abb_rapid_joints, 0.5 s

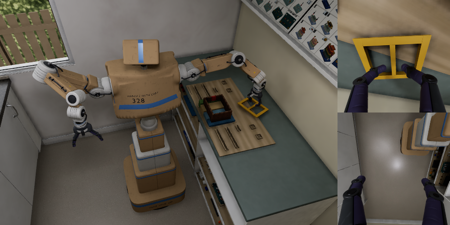R joints -8 133 17 136 -60 32 65, 255 -381 269, 0 0 -100, 0 100 0, 126, tips 0 -74 146, 0 74 147. L joints 7 103 -71 64 -36 27 95, 56 783 66, -11 12 -99, -92 -39 5, 34, tips 0 25 146, 0 -25 146. Torso joints 583. Base. Camera 1193 -177 1390, -66 18 -72, 27 96 -1
T_ROB_R: MoveAbsJ [-8.0,132.7,17.4,135.8,-59.9,31.7,64.6], vmax, fine, tool0;
T_ROB_R: g_MoveTo 126.1;
T_ROB_R: Set_thumb [0.0,-74.4,146.1];
T_ROB_R: Set_index [0.0,73.6,146.7];
T_ROB_L: MoveAbsJ [6.8,103.0,-70.5,63.9,-36.4,27.4,94.9], vmax, fine, tool0;
T_ROB_L: g_MoveTo 33.6;
T_ROB_L: Set_thumb [0.0,25.4,146.0];
T_ROB_L: Set_index [0.0,-24.8,146.2];
Set_torso [582.8];
Set_base [0.0,0.0,0.0];

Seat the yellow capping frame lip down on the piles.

T_ROB_L: MoveAbsJ [7.2,99.6,-73.1,60.0,-33.3,28.2,95.3], vmax, fine, tool0;
T_ROB_L: g_MoveTo 33.7;
T_ROB_L: Set_thumb [0.0,25.5,146.0];
T_ROB_L: Set_index [0.0,-24.9,146.1];
Set_base [0.0,0.1,0.0];
